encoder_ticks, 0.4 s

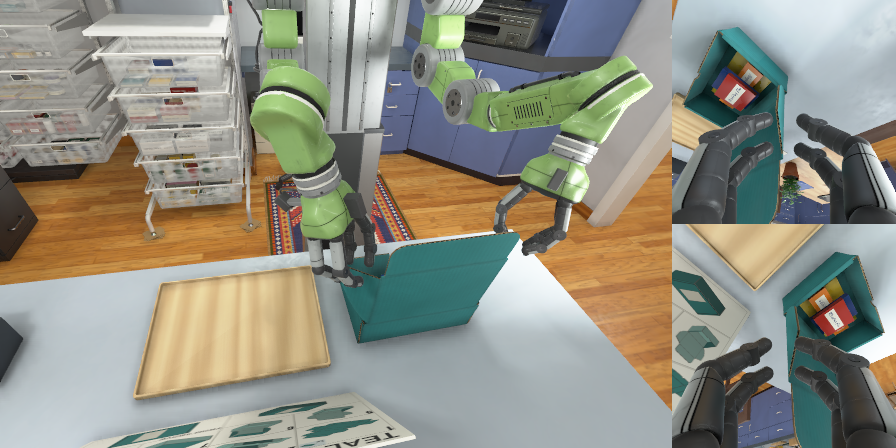R joints 1 9 68 37 67 -130 -90, 616 -124 1108, 16 33 -93, -80 60 7, 23, tips 18 -20 146, 18 19 146, -18 20 146, -18 -20 146. L joints 7 2 66 52 73 -138 -79, 591 174 1110, 21 -30 -93, 69 72 -7, 24, tips 18 20 147, 18 -20 147, -18 -20 147, -18 20 146. Torso joints 831. Base. Camera 955 -227 1500, -74 16 -65, 17 98 5
2059,2152,2818,2472,2812,565,1026,23,18,-20,146,18,19,146,-18,20,146,-18,-20,146,2123,2071,2798,2641,2877,472,1151,24,18,20,147,18,-20,147,-18,-20,147,-18,20,146,831,0,0,2048

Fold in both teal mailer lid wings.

2122,2414,2577,2331,2934,500,691,24,18,-20,146,18,20,146,-18,20,146,-18,-21,147,2193,2282,2634,2489,3037,384,844,25,18,20,147,18,-20,147,-18,-20,146,-18,20,146,831,0,0,2048
